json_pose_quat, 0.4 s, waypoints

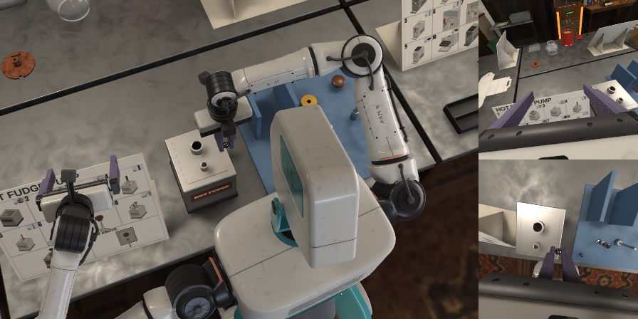R 397 12 236, -1 -1 -100, -7 -100 1, 17. L 404 352 387, 78 -16 -61, -20 -98 0, 128. Base. Camera -189 240 1460, 39 -18 -90, -42 -91 -1
{"right": {"position": [0.397, 0.012, 0.236], "rotation": [0.003, 0.999, -0.037, -0.004], "gripper": 0.017}, "left": {"position": [0.404, 0.352, 0.387], "rotation": [0.044, 0.893, -0.089, 0.439], "gripper": 0.128}, "base": [0.000, 0.000, 0.000]}

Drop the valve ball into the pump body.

{"right": {"position": [0.439, 0.064, 0.234], "rotation": [0.001, 0.999, -0.037, 0.000], "gripper": 0.012}, "left": {"rotation": [0.045, 0.893, -0.089, 0.439]}}
